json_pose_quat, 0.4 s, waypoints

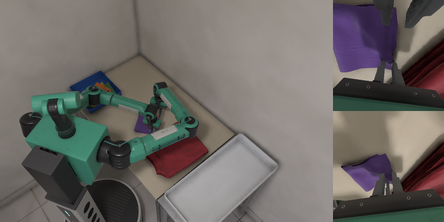R 572 -242 75, -33 -1 -94, 3 -100 0, 18. L 472 -244 26, 0 0 -100, -4 -100 0, 18. Base. Camera -449 -680 1543, 58 21 -79, 34 -94 0
{"right": {"position": [0.572, -0.242, 0.075], "rotation": [0.003, 0.986, 0.016, -0.168], "gripper": 0.018}, "left": {"position": [0.472, -0.244, 0.026], "rotation": [0.000, 1.000, -0.019, 0.000], "gripper": 0.018}, "base": [0.000, 0.000, 0.000]}

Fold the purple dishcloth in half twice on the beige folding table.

{"right": {"position": [0.572, -0.243, 0.075], "rotation": [0.005, 0.986, 0.013, -0.165]}, "left": {"position": [0.473, -0.256, 0.032], "rotation": [0.000, 1.000, -0.012, 0.003], "gripper": 0.017}, "base": [0.000, 0.000, -0.001]}
